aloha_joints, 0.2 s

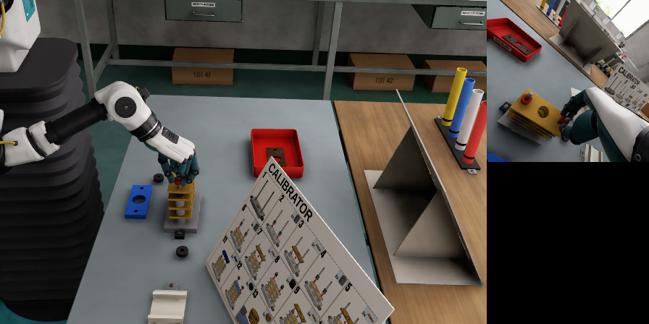R joints 2 41 117 28 -78 22, 447 -390 951, -1 -4 -100, 99 -10 0, 12, tips 14 31 124, 24 58 126, 6 58 125, -10 43 56, -22 42 50. Torso joints 400. Base. Camera 498 -1347 1683, 8 81 -58, 100 -8 3
[0.031, 0.714, 2.044, 0.490, -1.362, 0.391, 0.13, 0.014, 0.031, 0.124, 0.024, 0.058, 0.126, 0.006, 0.058, 0.125, -0.010, 0.043, 0.056, -0.022, 0.042, 0.050, 0.400, 0.000, 0.000, 0.000]

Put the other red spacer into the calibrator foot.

[0.026, 0.691, 2.030, 0.473, -1.350, 0.376, 0.00, 0.015, 0.041, 0.121, 0.023, 0.054, 0.124, 0.006, 0.051, 0.122, -0.011, 0.043, 0.055, -0.021, 0.042, 0.051, 0.400, 0.000, 0.000, 0.000]
